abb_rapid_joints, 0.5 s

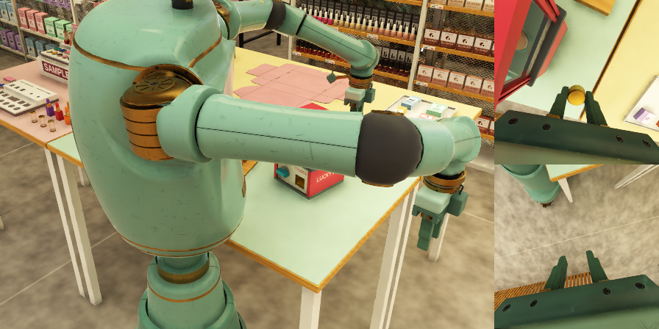R joints 99 24 -114 85 -106 81 -108, 507 -130 222, 0 0 -100, 61 80 0, 37. L joints 80 67 -99 78 111 -80 7, 456 492 156, 0 1 -100, 47 88 1, 31. Torso joints 414. Base. Camera 206 -884 831, -5 85 -52, 100 6 0
T_ROB_R: MoveAbsJ [99.5,24.0,-114.2,84.8,-105.9,81.5,-107.7], vmax, fine, tool0;
T_ROB_R: g_MoveTo 36.6;
T_ROB_L: MoveAbsJ [80.1,66.8,-99.1,78.2,111.3,-79.7,6.7], vmax, fine, tool0;
T_ROB_L: g_MoveTo 30.9;
Set_torso [414.4];
Set_base [0.0,0.0,0.0];

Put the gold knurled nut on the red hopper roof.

T_ROB_R: MoveAbsJ [99.4,24.0,-114.2,84.8,-105.9,81.4,-107.7], vmax, fine, tool0;
T_ROB_L: MoveAbsJ [91.1,77.7,-99.5,100.4,115.2,-93.3,60.5], vmax, fine, tool0;
T_ROB_L: g_MoveTo 20.7;
